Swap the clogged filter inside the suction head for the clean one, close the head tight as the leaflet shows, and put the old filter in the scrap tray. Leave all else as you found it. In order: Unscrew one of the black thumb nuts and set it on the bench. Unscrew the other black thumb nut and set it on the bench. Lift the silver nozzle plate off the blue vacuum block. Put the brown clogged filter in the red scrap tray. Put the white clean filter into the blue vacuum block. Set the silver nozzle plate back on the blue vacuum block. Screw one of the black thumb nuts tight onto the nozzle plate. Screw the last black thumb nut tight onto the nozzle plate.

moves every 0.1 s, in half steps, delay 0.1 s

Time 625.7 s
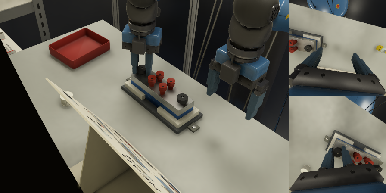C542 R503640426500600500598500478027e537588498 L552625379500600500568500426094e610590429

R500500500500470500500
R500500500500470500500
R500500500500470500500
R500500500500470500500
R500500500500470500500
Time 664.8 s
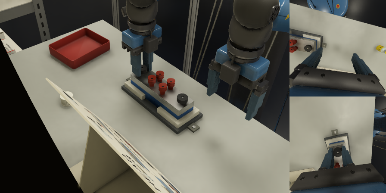C542 R503639426501600501573499568027e537588498 L552625379500600500568500426094e610590429

R500498500500424500500
R502498501500424500500
R502498501500422500500
R500498500500422500500
R500498500500422500500
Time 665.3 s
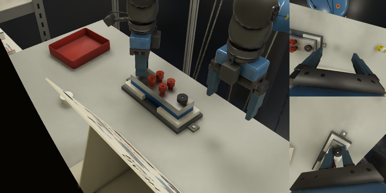C542 R503639426500600501508499600027e537588498 L552625379500600500568500426094e610590429

R500498500501422498500
R500498500501436498500
R500498500500466500500
hold
hold
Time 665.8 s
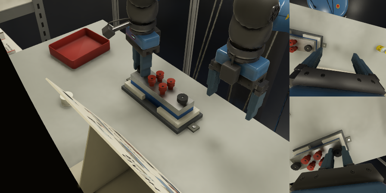C542 R503639426500600501450499587027e537588498 L552625379500600500568500426094e610590429

hold
hold
hold
R501498503
hold
R500500500
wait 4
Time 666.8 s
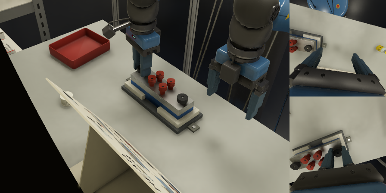C542 R503639426500600501450499587027e537588498 L552625379500600500568500426094e610590429

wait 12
R500500500500500500515
hold
hold
hold
hold
hold
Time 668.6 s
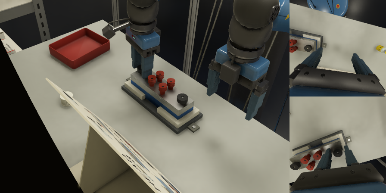C542 R503639426500600501450499587042e537588498 L552625379500600500568500426094e610590429

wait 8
R500498500500506500500
R500500500500528500500
R500500500500550500500
R500500500500558500500
R500498500500560500500
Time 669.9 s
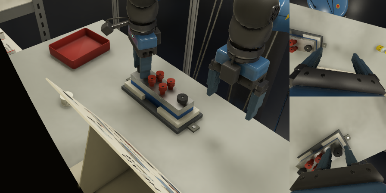C542 R503639426500600501474499597042e537588498 L552625379500600500568500426094e610590429

R502498501500560500500
R502500501500560500500
R500500500500560500500
R500500500500560500500
R500500500500560500500
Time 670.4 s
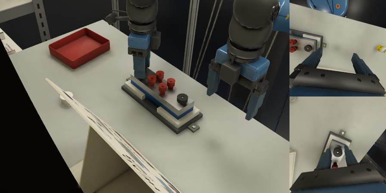C542 R503639426501600501532499595042e537588498 L552625379500600500568500426094e610590429

R499500502500560500500
R499500502500560500500
R500498500500560500500
R500498500500560500500
R500500500500560500500
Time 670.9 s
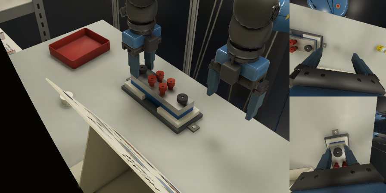C542 R503639426501600500579499561042e537588498 L552625379500600500568500426094e610590429

R502500501500560500500
R503500499500558500500
R501500498500558500500
R500500500500560500500
R500498500500560500500
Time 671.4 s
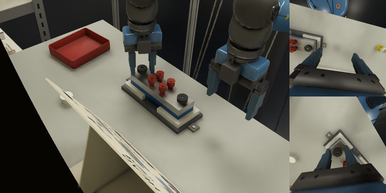C542 R503639426501600500600499508042e537588498 L552625379500600500568500426094e610590429

R500498500500560500500
R500500500500560500500
R499500502500560500500
R499500502501560498500
R500500500500560500500
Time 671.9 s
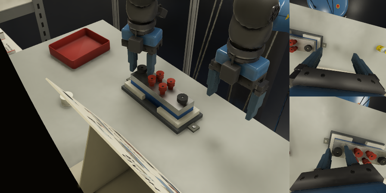C542 R503639426501600499588499452042e537589498 L552625379500600500568500426094e610590429

R500500500500560500500
R502500501500560500500
R502498501500554500500
R500498500500530500500
hold
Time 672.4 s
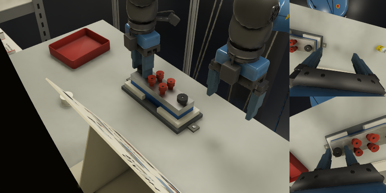C542 R503639426500600499551499414042e537589498 L552625379500600500568500426094e610590429

R500500500
R500500500500500500500
hold
hold
hold
R500500500500500500495
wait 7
R502498501500500500495
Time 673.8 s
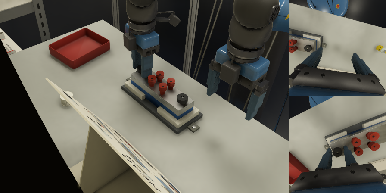C542 R503639426500600499550499413037e537589498 L552625379500600500568500426094e610590429

hold
R500500500500500500495
hold
R500500500500500500495
hold
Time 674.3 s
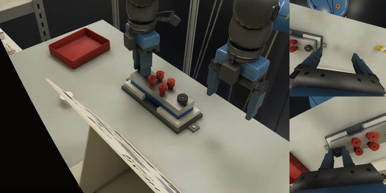C542 R503639426501600499550499413028e537589498 L552625379500600500568500426094e610590429

hold
hold
R500500500500500500505
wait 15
R500500500500492500500
R500500500500464500500
R500500500500436500500
R500500500500424500500
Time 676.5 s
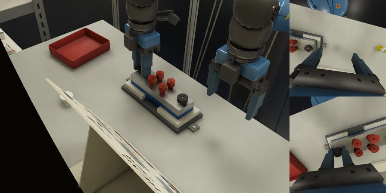C542 R503639426501600499560499420027e537589498 L552625379500600500568500426094e610590429

R500500500500422500500
R500500500500424500500
R500500500500424500500
R500500500500422500500
R500500500500422500500
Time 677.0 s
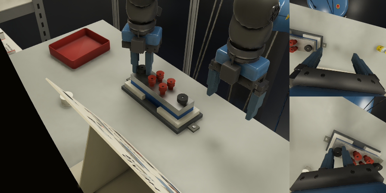C542 R503639426501600500598499481027e537588498 L552625379500600500568500426094e610590429

R500500500500422500500
R500500500500422500500
R500500500500422500500
R500500500500424500500
R500500500500424500500
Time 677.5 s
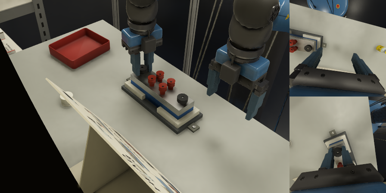C542 R503639426501600501584499554027e537588498 L552625379500600500568500426094e610590429

R500500500500422500500
R500500500500422500500
R500500500500422500500
R500500500500422500500
R500500500500422500500
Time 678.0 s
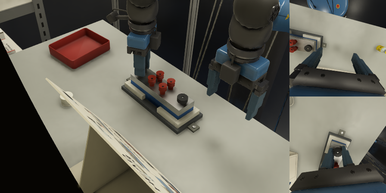C542 R503639426500600501525499597027e537588498 L552625379500600500568500426094e610590429

R500500500500424500500
R500500500500424500500
R500500500500430500500
R499500502500458500500
hold
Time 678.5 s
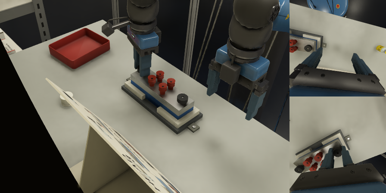C542 R503639426500600501455499589027e537588498 L552625379500600500568500426094e610590429

hold
R500500500500500500500
hold
R500498500
hold
R500500500
hold
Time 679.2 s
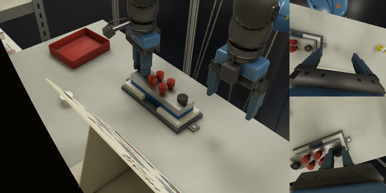C542 R503639426499600501450499587027e537588498 L552625379500600500568500426094e610590429

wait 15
R500500500500500500515
hold
hold
hold
hold
hold
hold
hold
hold
hold
hold
hold
hold
hold
R500498500500508500500
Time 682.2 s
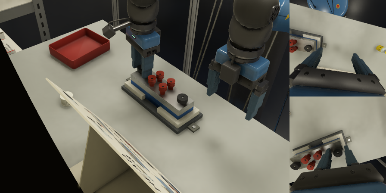C542 R503639426500600501450499587042e537588498 L552625379500600500568500426094e610590429

R500498500500530500500
R500500500500552500500
R502500501500560500500
R502500501500560500500
R500500500500560500500
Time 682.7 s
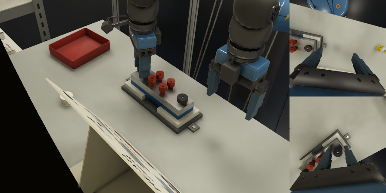C542 R503639426500600501476499597042e537588498 L552625379500600500568500426094e610590429

R499500502500560500500
R501500503500560500500
R502500501500560500500
R500498500500560500500
R500498500500558500500
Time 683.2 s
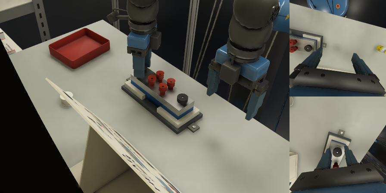C542 R503639426500600501539499592042e537588498 L552625379500600500568500426094e610590429

R500500500500558500500
R500500500500560500500
R500500500500560500500
R500500500500560500500
R500500500500560500500
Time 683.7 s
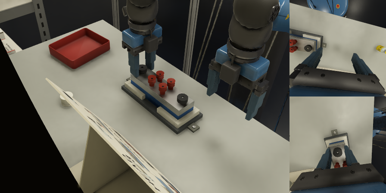C542 R503639426501600501583499556042e537588498 L552625379500600500568500426094e610590429

R500498500500560500500
R500498500500560500500
R500500500500560500500
R500500500500560500500
R500500500500560500500
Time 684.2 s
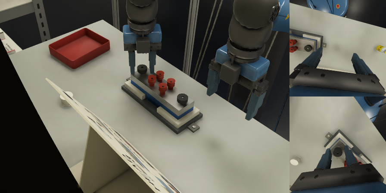C542 R503639426501600500600499501042e537588498 L552625379500600500568500426094e610590429

R500500500500560500500
R500500500500560500500
R500500500500560500500
R502498501500558500500
R502498501500558500500
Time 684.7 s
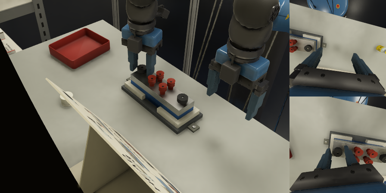C542 R503639426501600500584499446042e537588498 L552625379500600500568500426094e610590429

R500500500500560500500
R500500500500552500500
R500500500500530500500
hold
hold
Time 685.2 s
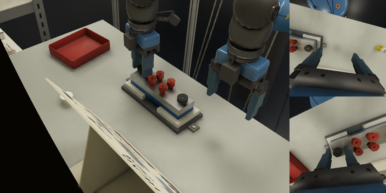C542 R503639426500600500550500413042e537589498 L552625379500600500568500426094e610590429

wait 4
R500498500500500500495
hold
hold
hold
R500500500500500500495
hold
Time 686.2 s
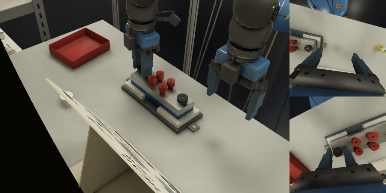C542 R503639426501600500550500413032e537589498 L552625379500600500568500426094e610590429

R500500500500500500495
hold
R502500501500500500495
hold
hold
hold
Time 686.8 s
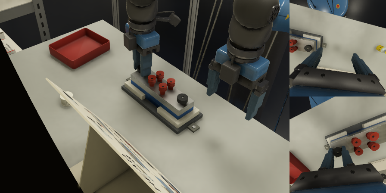C542 R503639426500600500550500413027e537589498 L552625379500600500568500426094e610590429

hold
hold
R500500500
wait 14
R500500500500490500500
R500500500500460500500
R500500500500434500500
R500500500500424500500
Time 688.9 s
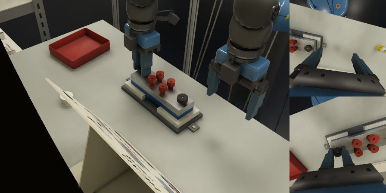C542 R503639426501600500561500421027e537588498 L552625379500600500568500426094e610590429

R500500500500422500500
R500500500500422500500
R500500500500424500500
R500500500500424500500
R500500500501422498500
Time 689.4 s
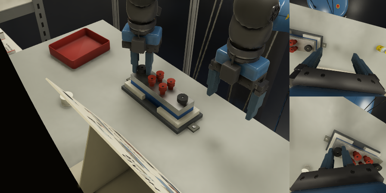C542 R503639426501600500597500476027e537588498 L552625379500600500568500426094e610590429

R500500500501422498500
R500500500500422500500
R500500500500422500500
R500500500500424500500
R500500500500422500500
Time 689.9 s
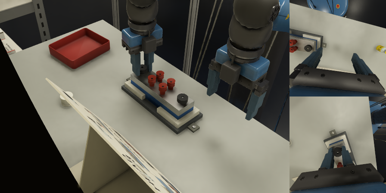C542 R503639426500600501587499549027e537588498 L552625379500600500568500426094e610590429

R500500500500422500500
R500500500500422500500
R500500500501424498500
R500500500501424498500
R500500500500422500500
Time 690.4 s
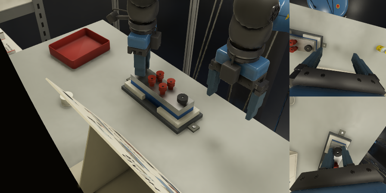C542 R503639426500600501524499597027e537588498 L552625379500600500568500426094e610590429

R500500500500422500500
R500500500500422500500
R500500500500432500500
R500500500500462500500
hold
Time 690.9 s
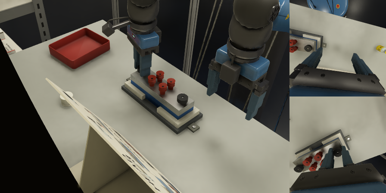C542 R503639426499600501454499589027e537588498 L552625379500600500568500426094e610590429

hold
hold
hold
R500498500
hold
hold
R500496500
hold
R500500500
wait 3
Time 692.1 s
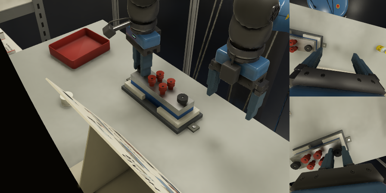C542 R503639426499600501450499587027e537588498 L552625379500600500568500426094e610590429

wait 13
R500500500500500500515
hold
hold
hold
hold
hold
R500498500
hold
hold
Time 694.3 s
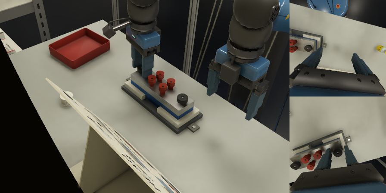C542 R503639426499600501450499587042e537588498 L552625379500600500568500426094e610590429

R500500500
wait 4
R500500500500500500495
hold
hold
R500498500500500500495
hold
R500500500500500500495
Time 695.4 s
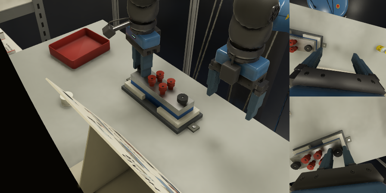C542 R503639426499600501450499587033e537588498 L552625379500600500568500426094e610590429

hold
R500500500500500500495
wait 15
R500500500500500500515
hold
hold
hold
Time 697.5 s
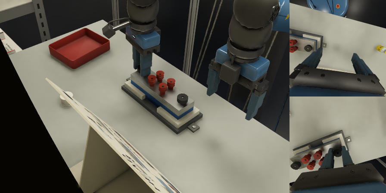C542 R503639426499600501450499587027e537588498 L552625379500600500568500426094e610590429

hold
hold
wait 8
R500498500500510500500
R500498500500534500500
R500500500500552500500
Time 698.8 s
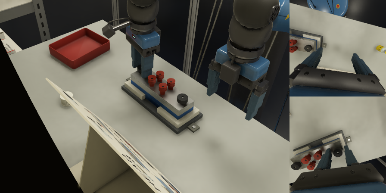C542 R503639426499600501451499587042e537588498 L552625379500600500568500426094e610590429

R500500500500558500500
R500500500499560502500
R502500501499560502500
R502500501500560500500
R500498500500560500500
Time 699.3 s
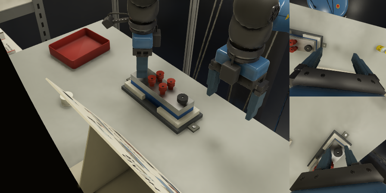C542 R503639426499600501506499600042e537588498 L552625379500600500568500426094e610590429

R500498500500560500500
R500500500500560500500
R499500502499560502500
R499500502499560502500
R500500500498560499500
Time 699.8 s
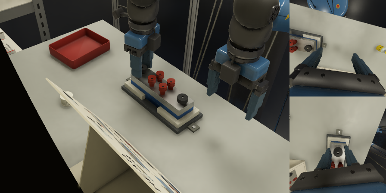C542 R503639426499600501560500580042e537588498 L552625379500600500568500426094e610590429

R500500500498560499500
R500500500500560500500
R500500500500560500500
R500498500500558500500
R500498500500558500500
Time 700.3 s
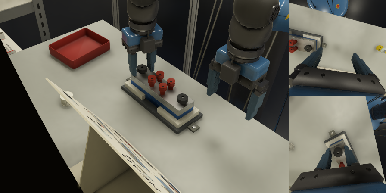C542 R503639426500600500594500534042e537588498 L552625379500600500568500426094e610590429

R500500500499560502500
R502500501499560502500
R502500501500560500500
R500500500500560500500
R500498500500560500500
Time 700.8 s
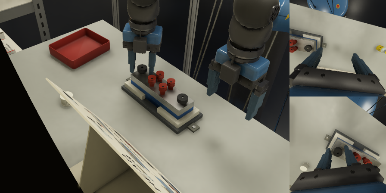C542 R503639426499600501597501477042e537588498 L552625379500600500568500426094e610590429

R500498500500560500500
R500500500497560501500
R500500500499560502500
R500500500500560500500
R500500500500550500500
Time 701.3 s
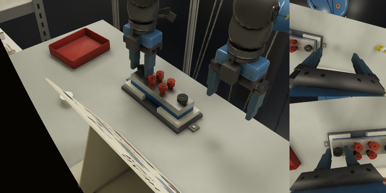C542 R503639426499600500573501431042e537588498 L552625379500600500568500426094e610590429

R500500500500526500500
hold
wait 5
R500498500500500500495
hold
hold
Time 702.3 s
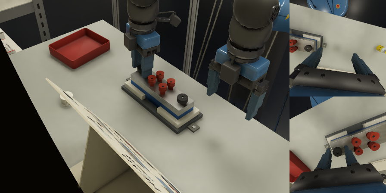C542 R503639426499600501550501413042e537588498 L552625379500600500568500426094e610590429

hold
R502500501500500500495
hold
R500500500500500500495
hold
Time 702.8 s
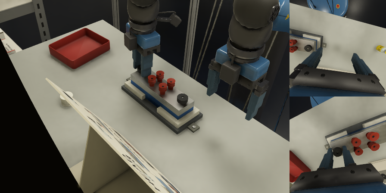C542 R503639426499600501550501413032e537588498 L552625379500600500568500426094e610590429

R500500500500500500495
hold
hold
hold
R500500500500500500505
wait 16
R500500500500494500500
R500500500500482500500
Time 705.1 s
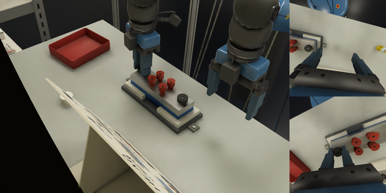C542 R503639426499600501550501413027e537588498 L552625379500600500568500426094e610590429

R500500500500474500500
R500500500500472500500
R500500500500470500500
R500500500500470500500
R500500500500470500500
